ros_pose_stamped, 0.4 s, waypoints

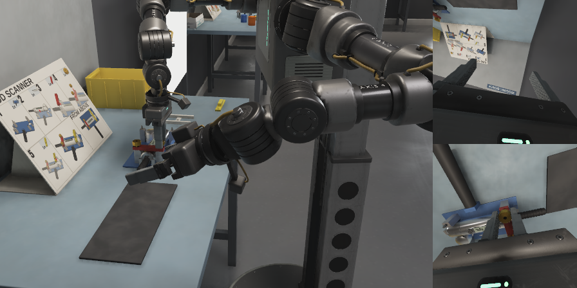R 429 20 80, 0 0 -100, 22 98 0, 24. L 395 530 271, 77 -44 -46, 50 87 0, 110. Base. Camera 312 1264 647, -3 -91 -42, -100 4 -1
right_pose: {position: {x: 0.4286, y: 0.0202, z: 0.0797}, orientation: {x: 0.109, y: 0.994, z: -0.001, w: 0.002}}
right_gripper: {position: 0.0244}
left_pose: {position: {x: 0.3947, y: 0.5301, z: 0.2712}, orientation: {x: 0.219, y: 0.824, z: -0.136, w: 0.504}}
left_gripper: {position: 0.1098}
base: {forward: 0.0000, left: 0.0000, turn_left: 0.000}

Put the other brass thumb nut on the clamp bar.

right_pose: {position: {x: 0.4299, y: 0.0215, z: 0.0785}, orientation: {x: 0.539, y: 0.843, z: 0.000, w: 0.000}}
right_gripper: {position: 0.0000}
left_pose: {position: {x: 0.3948, y: 0.5302, z: 0.2712}, orientation: {x: 0.219, y: 0.824, z: -0.136, w: 0.504}}
